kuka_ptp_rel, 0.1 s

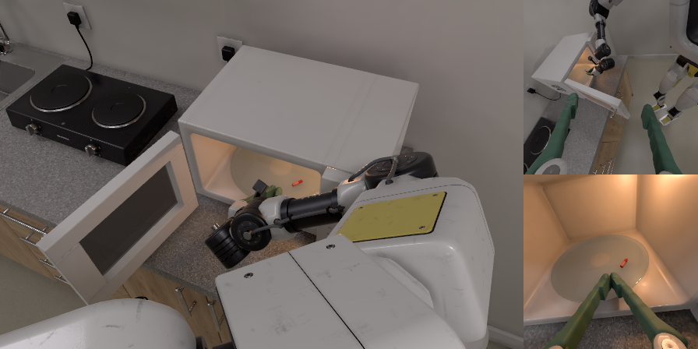R joints 64 46 -100 101 -19 -94 -38, 543 -436 18, 66 -62 -43, -69 -73 0, 0. L joints 90 43 -60 105 -72 29 -151, 449 100 360, -12 -75 -65, -76 49 -43, 124. Torso joints 596. Camera -67 -224 830, 63 -19 -75, -34 -94 -5

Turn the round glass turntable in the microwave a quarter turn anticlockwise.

R: PTP_REL {A1 1.18, A2 0.53, A3 -2.40, A4 -0.23, A5 -0.02, A6 -0.18, A7 1.87}
R: GRIP(0.3)
